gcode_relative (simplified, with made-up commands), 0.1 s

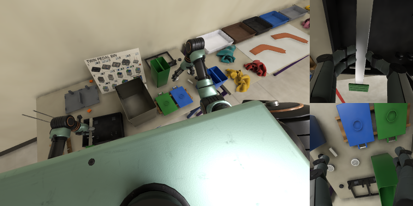R 518 -342 242, 0 0 -100, 0 100 0, 126, tips 0 -75 146, 12 74 147, -12 74 147. L 349 386 90, -3 0 -100, -5 -100 0, 16, tips 0 16 145, 12 -17 146, -12 -17 147. Base. Camera 111 -16 831, 40 -11 -91, -27 -96 0

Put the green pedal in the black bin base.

T2 G91 G1 X0.3 Y-0.2 Z-2.3 A-0.1 B0.2 C0.0 S1.3
